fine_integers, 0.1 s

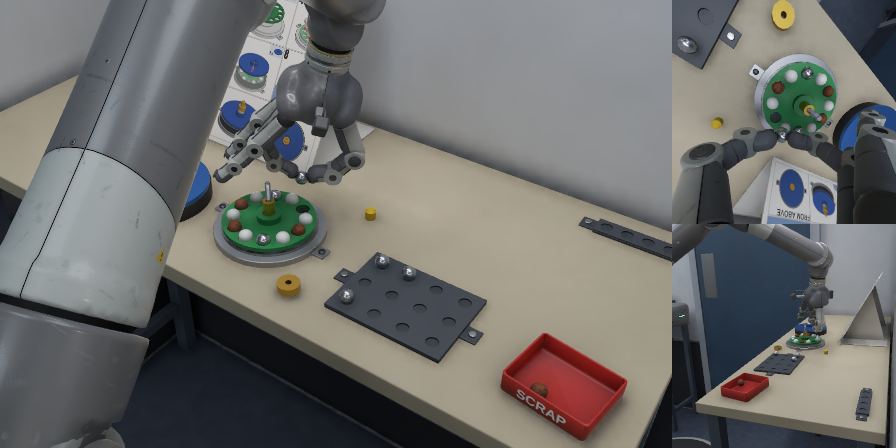R 672 262 80, -13 18 -98, -54 81 22, 12, tips 0 -21 158, 30 105 172, 0 14 160, -30 100 174. Camera -36 -309 701, 64 46 -61, 58 -81 0
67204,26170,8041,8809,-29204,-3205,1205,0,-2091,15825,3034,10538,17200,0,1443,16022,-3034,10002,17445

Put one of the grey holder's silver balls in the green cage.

67150,26056,6117,9057,-29148,-3362,0,0,-1486,15512,3034,10866,16947,0,545,15575,-3034,9966,17463
